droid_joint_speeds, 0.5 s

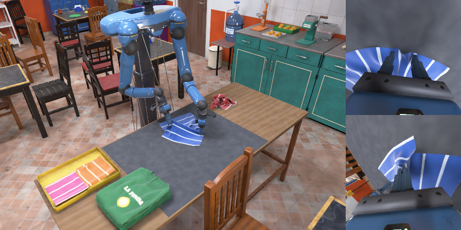R joints -19 -23 128 -12 -76 -67, 393 -155 893, 52 -4 -85, -85 6 -52, 3. L joints -24 30 58 0 -88 -112, 565 0 821, 0 0 -100, 69 -72 0, 46. Torso joints 721. Base. Camera 1600 -1104 1981, -64 52 -56, 65 76 -3

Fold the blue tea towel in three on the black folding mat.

[0.00, 0.00, 0.00, 0.00, 0.00, 0.00, 0.98, -0.01, 0.03, -0.11, 0.00, 0.07, 0.01, 0.51, 0.000, 0.000, 0.000, 0.000]
